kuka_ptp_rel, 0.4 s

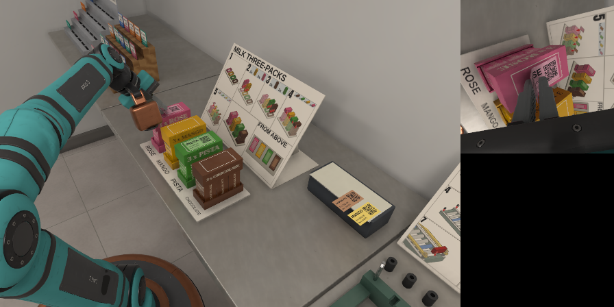R joints -59 -26 124 -35 64 158, 369 284 151, 61 1 -79, 79 2 61, 7. Base. Camera 80 -555 694, 42 64 -64, 84 -54 0

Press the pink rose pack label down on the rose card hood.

PTP_REL {A1 0.21, A2 0.08, A3 -0.76, A4 3.00, A5 1.60, A6 -1.84}
GRIP(8.4)
